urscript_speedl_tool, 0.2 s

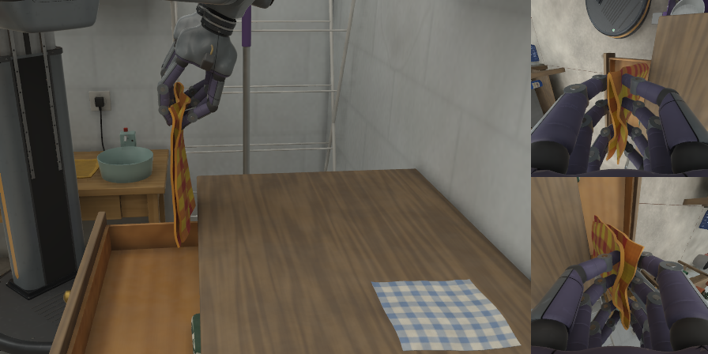R -159 297 1038, -40 91 5, -91 -39 -15, 1, tips 22 -5 175, 22 16 175, -22 9 177, -22 -11 176. L -175 289 1144, -38 93 2, 92 37 14, 0, tips 22 10 175, 22 -9 177, -22 -10 178, -22 11 176. Camera 1314, 1 38 93, 100 -1 0

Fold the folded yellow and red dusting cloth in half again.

speedl(in_tool([0.000, 0.000, 0.000, 0.00, 0.00, 0.00]), a=5) # right
rq_move(255) # right
set_thumb([0.000, 0.000, 0.000]) # right
set_index([0.000, 0.000, 0.000]) # right
set_middle([0.000, 0.000, 0.000]) # right
set_ring([0.000, 0.000, 0.000]) # right
speedl(in_tool([0.000, 0.000, 0.000, 0.00, 0.00, 0.00]), a=5) # left
rq_move(255) # left
set_thumb([0.000, 0.000, 0.000]) # left
set_index([0.000, 0.000, 0.000]) # left
set_middle([0.000, 0.000, 0.000]) # left
set_ring([0.000, 0.000, 0.000]) # left
